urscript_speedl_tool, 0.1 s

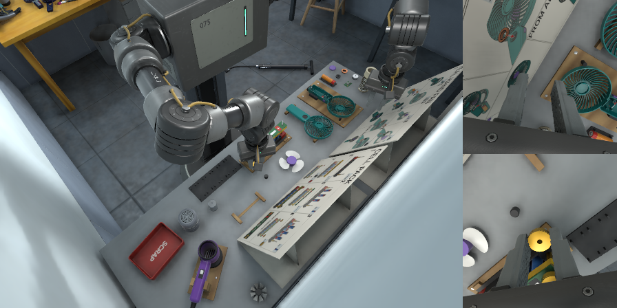R 30 837 473, -1 100 0, -97 -1 -24, 23. L 445 783 661, 0 100 0, -86 0 51, 28. Base. Camera 924, -5 85 52, 100 6 0

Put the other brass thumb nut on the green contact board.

speedl(in_tool([0.001, -0.067, -0.048, 0.00, 0.00, -1.37]), a=5) # right
rq_move(254) # right
speedl(in_tool([0.000, 0.000, 0.000, 0.00, 0.00, 0.00]), a=5) # left
rq_move(191) # left
set_base([0.000, 0.000, 0.00])
